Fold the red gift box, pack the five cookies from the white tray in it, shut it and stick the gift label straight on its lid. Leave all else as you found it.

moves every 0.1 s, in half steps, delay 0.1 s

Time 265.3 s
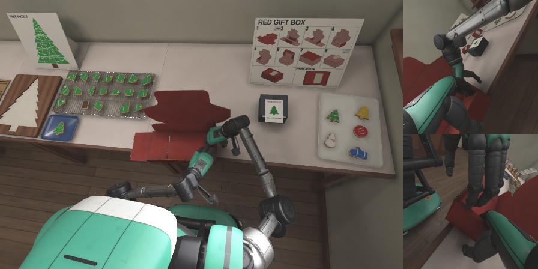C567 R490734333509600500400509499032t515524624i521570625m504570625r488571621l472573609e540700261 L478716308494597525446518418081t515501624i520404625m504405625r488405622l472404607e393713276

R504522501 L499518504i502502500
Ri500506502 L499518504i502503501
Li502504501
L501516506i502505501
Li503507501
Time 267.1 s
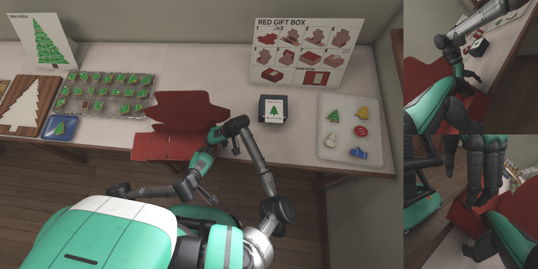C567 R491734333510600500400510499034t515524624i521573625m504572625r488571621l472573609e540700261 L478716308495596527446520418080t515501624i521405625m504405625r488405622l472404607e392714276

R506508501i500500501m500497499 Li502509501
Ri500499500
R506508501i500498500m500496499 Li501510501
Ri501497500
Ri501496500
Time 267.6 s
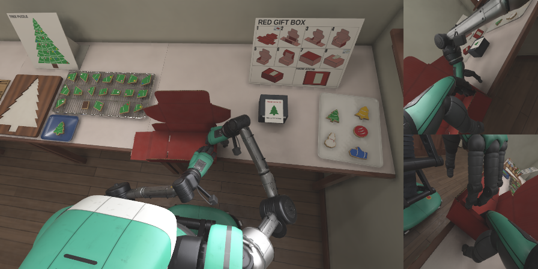C567 R491734333509600500400509499035t515523624i521574626m504572625r488572621l472573609e541700261 L478716308495596527446520418080t515501624i521405625m504405625r488405622l472404607e392714276

Ri500496500m501495499
R504508499i500496500
Li501510501
Ri500496500
Ri500495499 Li501511501
hold
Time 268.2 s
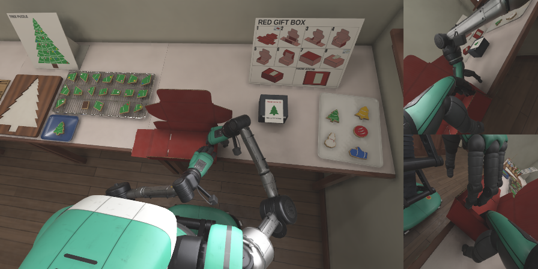C567 R491734333509600500400509499033t515523624i521572626m505570625r488572621l472573609e541700261 L478716308495596527446520418080t515501624i521405625m504405625r488405622l472404607e392714276

R502508500t500503500i500497499m499499500r499497500l500496500
R494506501500504498500t500504500i500499500m499501500r499496500l500495500
R488504500500508500500t500504500i500501500r500496500l500495500
R484504501500510500500t500504500r500495500l501495500
R486504500500508500500t500504500r500496500l501495500
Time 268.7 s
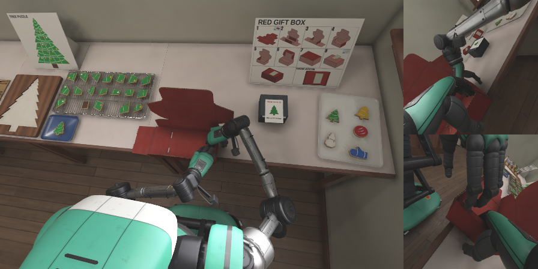C567 R490734332510600499401510502027t515527624i521568625m504569625r487568621l472569609e540700261 L479716308495596527446520418080t515501624i521406625m504405625r488405622l472404607e392714276

Rm500501500r500495500l500495500
R496504501t499503500r500495500l500495500
Rt499503500r501500500l500495500 Li500511502
Rt500504500r500501500l500495500
Rt500504500l500495500
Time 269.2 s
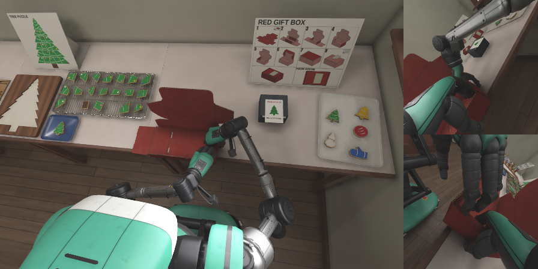C567 R488734332510600499401510506022t515532624i521568625m504570625r488563622l472560609e540701261 L479716308495596527446520418080t515501624i521406626m504405625r488405622l472404607e392714276

Rt500504500
Rt500504500l501500500
Rt500501500r500502500l500503500
Rt500503498i500500501l500510500 Li501511501
Rt501507497i500498500m500498500r500501500
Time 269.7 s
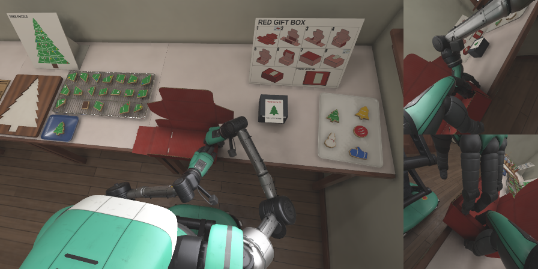C567 R488734332510600499401510506019t515536625i521569625m504570625r487565622l472560610e540701261 L479716308495596527446520418080t515501624i521406626m504405625r488405622l472404607e392714276

Rt501509497i500497500r500499500
Li501510500
Rt500505499i500498500
R498500502t500501500i500499500m500501500r500501500l500499500
R498496502t500499500i500501500m500502500l500499500
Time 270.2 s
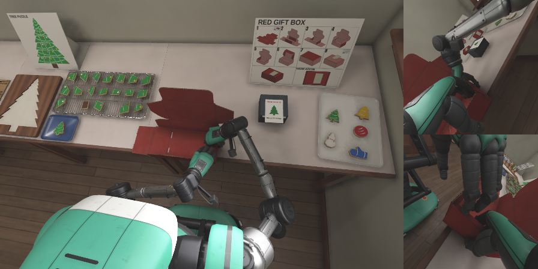C567 R489734332510600499401510506017t515536624i521568625m504568625r487565622l472567610e540701261 L479717308495596526446519418080t515501624i521406625m504405625r488405622l472404607e392714276

R498494500t500498500i500502500m500503500r500503500l500501500
R498494500t500498500i500503500m500503500r500503500l500503500
Rm500501500 Li501511502
Rm500499500
Rm500497500
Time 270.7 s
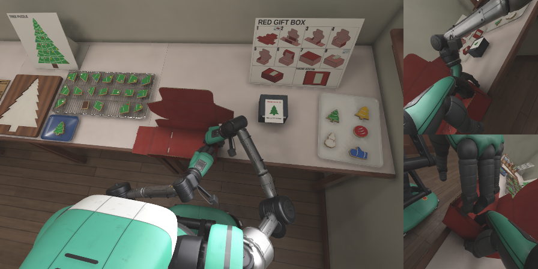C567 R488733332510600499401510506023t515534624i521572625m504571625r487568622l472569610e540701261 L479716308495596526446519418080t515501624i521406625m504405625r488405622l472404607e392714276

Rm500496500
hold
hold
R501502504i500498500m500498500
Ri500497500m500498500
Ri500496500
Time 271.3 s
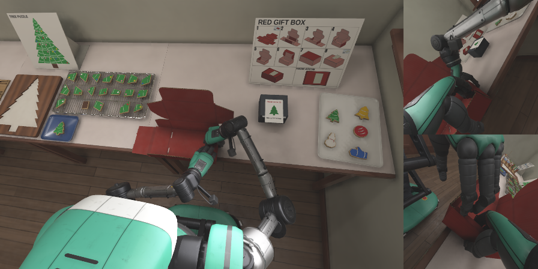C567 R488733333510600499401510506021t515534624i521571625m504568625r487568622l472570610e540701261 L479716308495596527446519418080t515501624i521406625m504405625r488405622l472404607e392714276

Ri500497500
Rm500498499
Ri500498499m500499499
Rt500503500i499500500m500495500r500495500l500495500
Ri500501500m500496501 Li502510501
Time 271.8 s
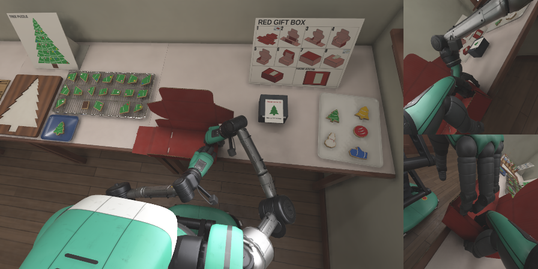C567 R488733333510600499401510506018t515534624i521568625m504566624r487568622l472569610e540701261 L479716308495596527446520418080t515501624i521406625m504405625r488405622l472404607e392714276

Rt500499500m500501500r500495500
Rt500505498i500497499m500501499
Rt501511496i500494499m500499499
Rt501516494i499492498m501497499
Rt501514495r500498499 Li501510501
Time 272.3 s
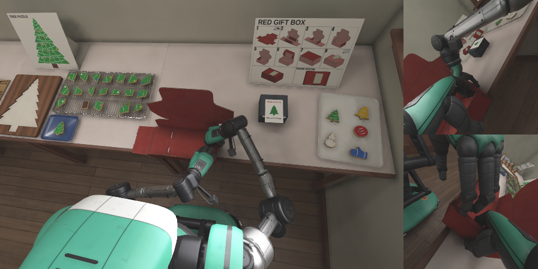C567 R488733333510600499401510506015t516536624i521566625m504565625r487563622l472565610e540701261 L479716308495596527446520418080t515501624i521406625m504405625r488405622l472404607e392714276

Rm500497499r500496499
hold
Ri500494499m500497499r501497499
Rr501498499
Rl500499500
Rt501514495m500497499
Rt503524490i500489496m500494498r500497499
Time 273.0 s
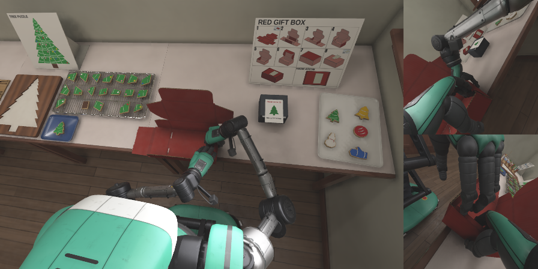C567 R488733333510600499401510506012t515537623i521565625m504564624r488562621l473564610e540701261 L479716308495596527446520418080t515501624i521406625m504405625r488405622l472404607e392714276

Rt505536480i500481493m500490496r500495498
Rt505536479r500495498 Li501509501
Rt505531481i499482493m501490496r501494498l500499500
hold
Li501508501
Ri499482493
hold
Li501507501
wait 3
L496518501
L496520501
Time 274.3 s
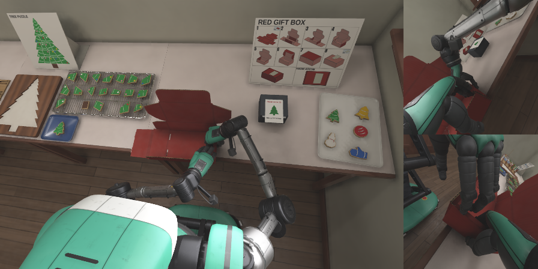C567 R488733333510600499401510505004t516543622i522562624m505561624r488560621l473563610e540701261 L479717308494596526446519418079t515501624i521407625m504405625r488405622l472404607e392714276

L498522500i502507501
L498524502
L496526503i502507501
L496526501
L496528501
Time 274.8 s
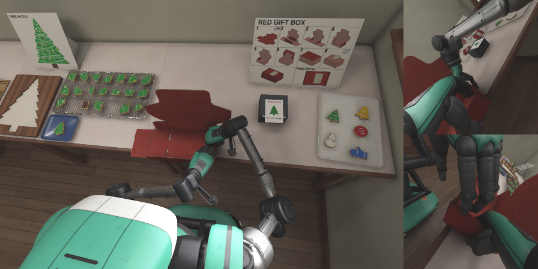C567 R488733333510600499401510506004t516543622i522562624m505561624r488560621l473563610e540701261 L479717308495596527446521418080t515501624i521406625m504405625r488405622l472404607e391714276

L496530503i502507502
L496532503
hold
Rt505531482m500490496r500494498 L497532505
L497520505i499510501
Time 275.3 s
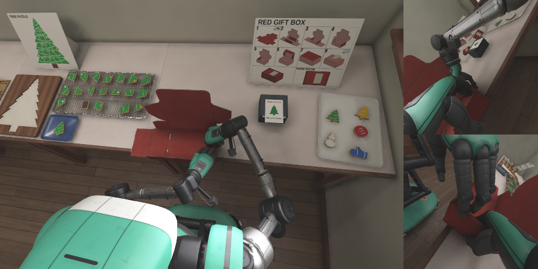C567 R488733333509600499401509505003t517543622i522562624m505561624r488560621l473563610e540701261 L479720308494596527446520418080t515501624i525404626m502407625r488405622l472404607e391714275

Li498509501
hold
Li496509500m503497501
L498510500i495509500
L498498500i494509500m504497501
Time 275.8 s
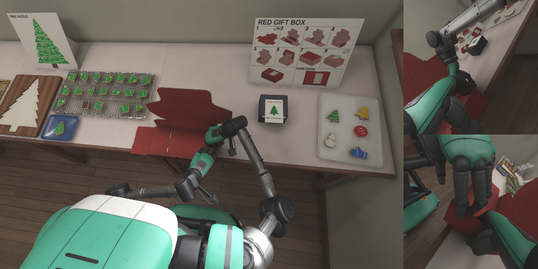C567 R488733333510600499401510505003t517543622i522562624m504561624r488559621l473563610e540701261 L478720308494596526446518418079t515501624i526405626m502407625r488405622l472404607e391714275

L498478500
Rt503530483i498481492 L492460503494504503500m505496500
L483446505494514503500i495508501
Rt502531482i499479491m500490496r500497499l500499500 L462448515492522503500i495506500
Ri501478491r500498500l500498500 L442460526491526506500i499497500m499500500e443474536
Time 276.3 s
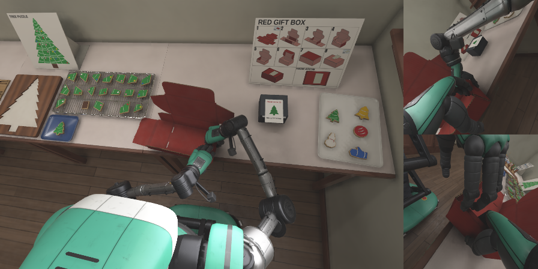C567 R488733333509600499401509506003t517543622i519562624m504560624r488556620l473563610e540701261 L476712309493597522440514421077t515501624i520414626m507404625r488405622l472404607e391712278

L435474534489530506500i501493499m498502500e426468539
L443486534489532504500i502493499m498502500
L455496532488530502500
L461498531488530502500
Rt500532482i496479492r500497499 L463500533488532502500
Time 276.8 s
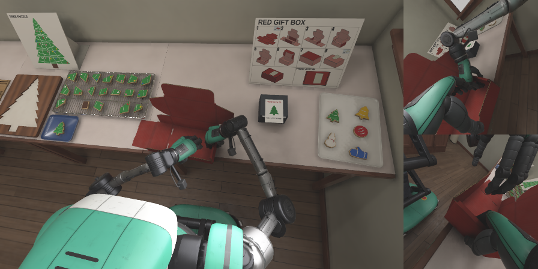C567 R488733333509600499401510506003t519542622i524562624m504559624r488556620l473561610e540701261 L461707318494599514421504439080t515501624i521406625m505405625r488405622l472404607e374707284

L463502535490532502500
L468504536490530500500
L471504533488530500500
L475506533490530502500
L480510534492532501500
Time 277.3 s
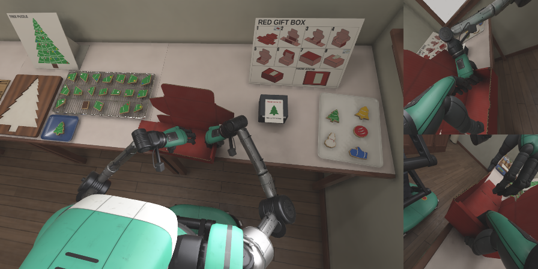C567 R488733333509600499401510506003t518542623i522562625m504559624r487556620l473561610e540701261 L453708326496600506406498465080t515501624i521406625m505405625r488405622l472404607e367702286

L480522534494532499500
L482534534496532499500
Rt500532482i498479491r501498499 L485548531496532499500
L487558529494532499500
L488564522496526499500
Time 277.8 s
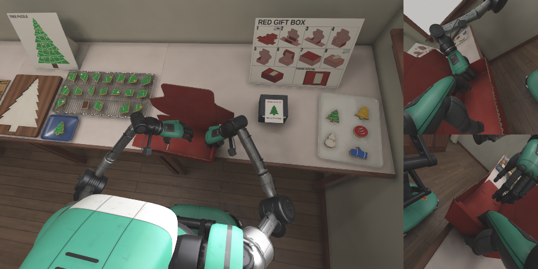C567 R488733333509600499401510506003t517543623i520562625m504559624r488556620l473561610e540701261 L448717335497600501400497494080t515501624i521406625m505405625r488405622l472404607e367701287

L490570514498516500500
L491564506
L494550501
L496532499
Rt500532481i501478490r500497499
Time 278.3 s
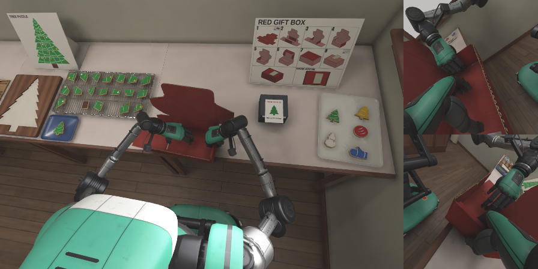C567 R488733333509600499401510505003t517543623i519562624m504559624r488557620l473561610e540701261 L446733337497600500400497504080t515501624i521406625m505405625r488405622l472404607e366703284

hold
L500500500
Ri495480491
hold
hold
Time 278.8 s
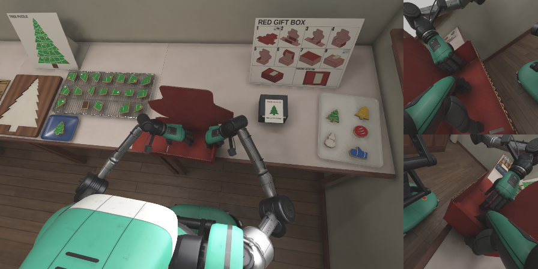C567 R488733333510600499401510506003t517542623i522561624m504559624r488557621l473561610e540701261 L446734337497600500400497504080t515501624i521406625m505405625r488405622l472404607e366703284

Rt500532482i500479491 L499498496
L499496496
hold
hold
hold
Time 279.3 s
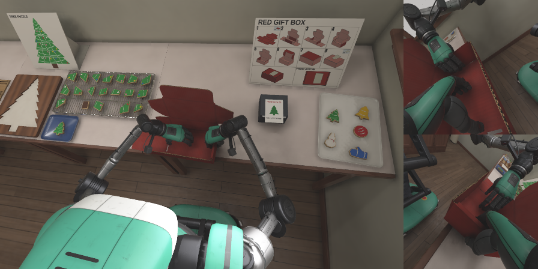C567 R488733333510600499401510506003t516542623i523561624m504559624r488557621l473561610e540701261 L446733337497600500400497504080t515501624i521406625m505405625r488405622l472404607e366703284

L500502500
L500508500
L500512498
L500514498
L500516500
L498520500m499500500
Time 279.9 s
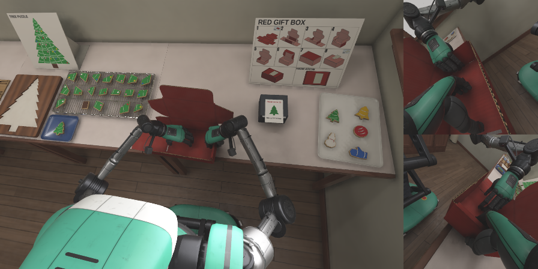C567 R488733333510600499401510506003t516542623i523561624m504559624r488557621l473561610e540701261 L446735337498600501400498504079t515501624i521406625m505406624r488405622l472404607e366704283

L498522498m499499501
L498524498
L498526498i500499501m499498502
L498528500
hold
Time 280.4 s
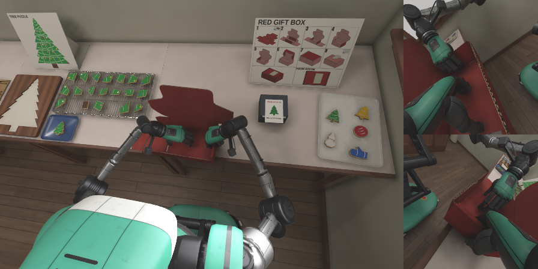C567 R488733333510600499401510506003t516542623i522561624m504559624r488557621l473561610e540701261 L446735337501600501400501504079t515501624i521407626m505407625r488405622l472404607e366704283

Lm498497502
Li500498500
Lt500499501m498496502
Li500497500
Lm498495502
R502500500500500500500 L496530501i501496499
R502500500504500501500 Lm498494502
